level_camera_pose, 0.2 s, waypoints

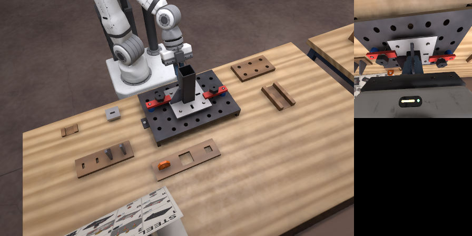R -11 610 592, 16 91 -39, 93 0 38, 7. Base. Camera 1522, -4 83 55, 100 5 0
R497652398516591461593500538007 B500500500

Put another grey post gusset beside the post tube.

R497653398516591461593500538000
